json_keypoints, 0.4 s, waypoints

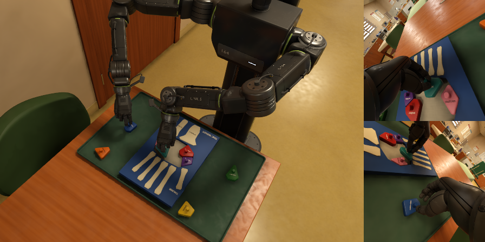R 495 -269 60, 0 0 -100, 77 64 0, 18, tips 13 24 105, 20 54 105, 6 55 105, -9 34 55, -18 32 50. L 523 -84 62, 0 0 -100, -93 -37 0, 3, tips 12 -30 104, 20 -45 105, 5 -47 105, -9 -36 47, -18 -35 43. Base. Camera 1009 244 948, -55 -29 -78, -54 84 6
{"right": {"points": [495.2, -268.9, 179.9, 481.0, -281.1, 59.9, 509.9, -256.9, 59.9], "thumb": [13.1, 24.3, 104.8], "index": [20.0, 54.3, 105.2], "middle": [5.7, 54.8, 105.4], "ring": [-8.7, 34.1, 55.3], "little": [-18.0, 32.2, 49.5]}, "left": {"points": [523.7, -83.8, 182.3, 512.5, -88.4, 62.4, 534.1, -79.7, 62.3], "thumb": [12.0, -30.2, 104.3], "index": [19.8, -44.7, 105.4], "middle": [4.6, -47.4, 105.4], "ring": [-8.9, -35.8, 46.8], "little": [-18.3, -34.8, 43.0]}, "base": [0.0, 0.0, 0.000]}

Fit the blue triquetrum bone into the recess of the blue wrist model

{"right": {"points": [494.9, -268.2, 167.6, 480.7, -280.4, 47.6, 509.8, -256.0, 47.6], "thumb": [13.0, 24.3, 104.9], "index": [20.0, 54.6, 105.3], "ring": [-8.8, 34.1, 55.4], "little": [-17.7, 32.2, 49.6]}, "left": {"points": [521.3, -88.5, 174.7, 514.8, -89.2, 54.5, 533.4, -81.7, 55.1], "thumb": [12.7, -42.1, 100.4], "index": [18.2, -38.4, 102.9], "middle": [4.6, -41.1, 102.4], "ring": [-9.1, -36.0, 46.5], "little": [-17.9, -34.8, 43.0]}, "base": [0.0, 0.1, 0.000]}
